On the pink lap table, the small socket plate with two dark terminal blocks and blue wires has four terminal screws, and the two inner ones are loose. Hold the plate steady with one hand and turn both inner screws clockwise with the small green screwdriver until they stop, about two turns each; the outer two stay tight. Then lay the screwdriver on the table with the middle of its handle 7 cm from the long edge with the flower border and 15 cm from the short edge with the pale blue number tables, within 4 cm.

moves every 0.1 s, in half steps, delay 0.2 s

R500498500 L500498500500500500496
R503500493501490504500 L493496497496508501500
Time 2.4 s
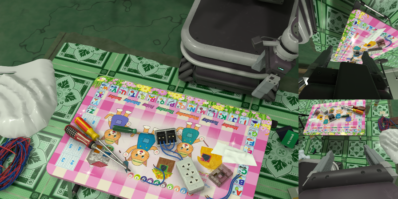C551 R467737549494573432401502512094e479626589 L556753464457590502486495401094e591642497

R503506483501476509495 L481492493487522502492
R504510471501462516500 L468486488479538502500
R505514461502450521497 L458484485475550502493
R504516456501442523500 L454482482472556505500
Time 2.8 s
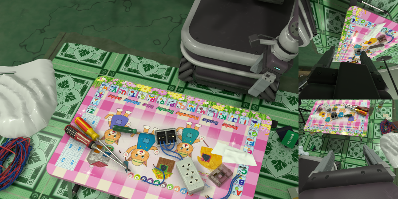C551 R468739544502574433401494490086e478627585 L551751462456590501466484407075e589642497

R504516456501440523497 L453482481469556504493
R505514458501440523500 L452482482469556504500
R505514458500442524496 L453482483471556503492
R503516457497440524500 L452480482469556501500
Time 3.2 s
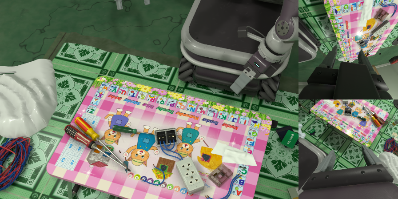C551 R469742535516576438414480453083e474631576 L542748458454589500436467431068e585643498

R504516459498440523497 L453480481468554502493
R504516459498442523500 L454482482469554504500
R503514457497442524497 L454482482471556503492
R501514458497442524500 L452480482469556501500
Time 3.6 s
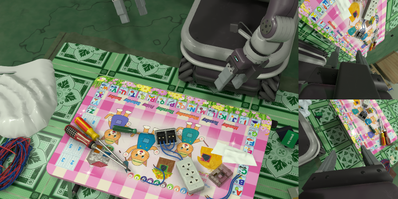C551 R470747524530581449452466419073e472634566 L530744454453588499414454478045e580644499

R499516460496442522497 L452480482468554502495
R501516458496440522500 L452480482468554502500
R501516458496442522496 L453482481467554501500
R499516460496442522500 L453482481467554501500
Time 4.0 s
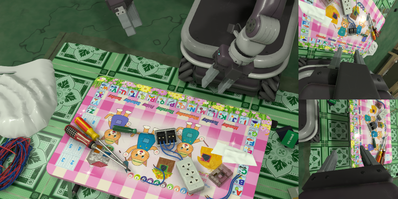C551 R470750516536585461493460408070e472638556 L521740451452588499414453520040e576647498

R499514460496442522497 L453482483467554501500
R498514458496442522500 L452480482467554501500
R498516458495442521497 L452480482467554501500
R498516458495442521500 L460484483471546500500
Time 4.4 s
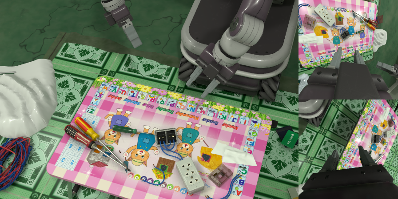C551 R470754507536590475539461417063e474642546 L510736447451587497432464564040e571651498

R498516458495440521497 L471486488478534500500
R497514456495440521500 L480490492487522502500
R497516456495442521497 L491494497494512502500
R495516457495442521500
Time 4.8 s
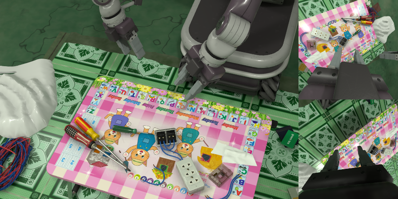C551 R469758497531594487577467445057e477647537 L503734444450586496453476585040e568654497

R495516457495440521497 L500496500498500501500
R496514455495440521500
R495514453495440521500
R495514453496440522500
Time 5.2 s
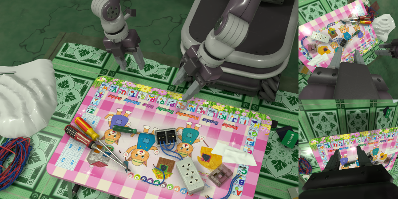C551 R468762488520598495597479486051e480653529 L502734444449586496455477586040e567654497

R495516453496442522500
R495516453495442521500
R495514453495440521500
R495514453496440522500
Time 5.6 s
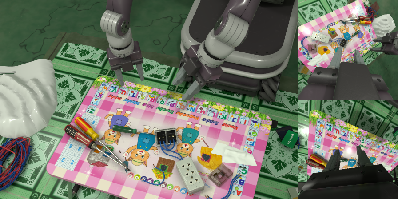C551 R466766476504600498593497536051e485659523 L502734444449586496455477586040e567654497

R495514450496442522500
R495516450496442522500
R495516450497440524500
R494514448497440524500
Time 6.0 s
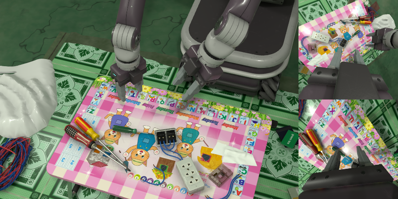C551 R465769467491600496572509569051e489665518 L502734444449586496455477586040e567654497

R494512448496442522500
R496512455495450521500
R497508466495462518500
R498504479498476511500
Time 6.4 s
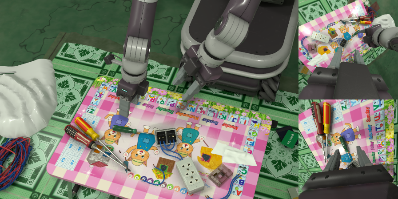C551 R464773456479597487534520592051e493672514 L502734444449586496455477586040e567654497

R499500491499490506500
R501498497499496503500
hold
hold
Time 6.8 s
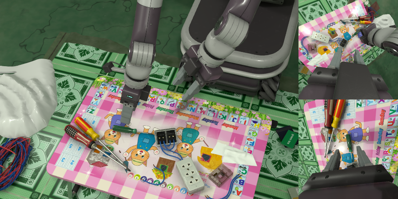C551 R464773453475595484522522595051e494674513 L502734444449586496455477586040e567654497

hold
hold
hold
R499496503 L501496502
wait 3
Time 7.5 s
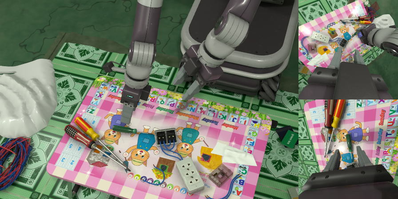C551 R464773453475595484522522595051e494674514 L502733444449586496455477586040e567654497

R501522497498500501493 L501498502
R502546492497500499487
R502558492
R502554492500502500500
R500546493
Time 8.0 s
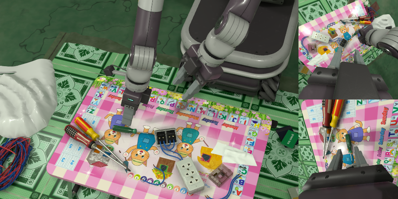C551 R464780452475595483522523595038e494682512 L502734444449586496455477586040e568654497

R498534497498500501489
R497518499
R499506498498500501492
R499502498
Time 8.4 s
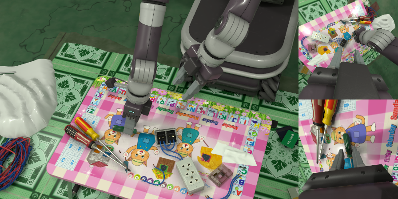C551 R464789451475595484523522595027e494691512 L502733444449586496455477586040e568654497

R500504500
hold
hold
R501500502500500500490
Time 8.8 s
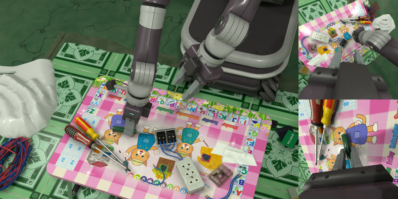C551 R463790450474595483523523595020e494692512 L502733444449586496455477586040e568654497

R501500502500500500490
R501502502500500500491
R501502502500500500491
R501502502502500499491
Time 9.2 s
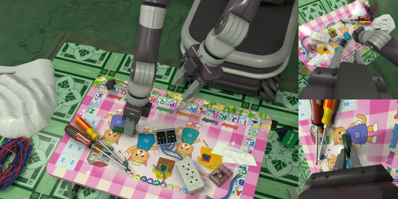C551 R463790450474595483523523595017e494691512 L502733444449586496455477586040e567654497

hold
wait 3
Re501516509
Re503524515 Le499500498
Re504524517 Le499504498
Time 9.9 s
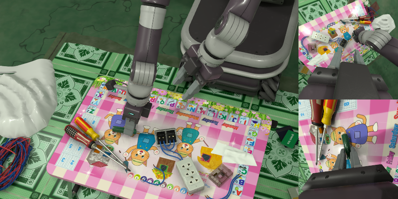C551 R463790450474595483523523595017e494692512 L502733444449586496455477586040e567654497

R502478503 L501498502493510500500
R505448504498498501500 L500496500484524498500
R507422500493486507500 L501496502482532498500
R511416495486468514500 L501498502482532498500
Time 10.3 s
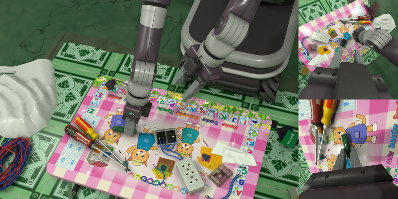C551 R464787450475595483523523595017e495689515 L502734444449586496459480589040e568654497

R513422491482456519500e518430538 L501498502487522499500
R515432490478452522500e516450545 L501498502493510500500e500506500
R517440489478450524500
R519444489478448524500
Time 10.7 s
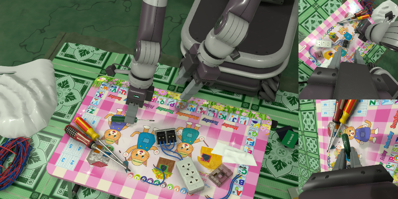C551 R466770449470589465496535594017e498673522 L502734444450586497478491597040e568655497

R519450489481448525500
R518452491481448525500
R516458492481452525500 L500498500
R517464493481458522500
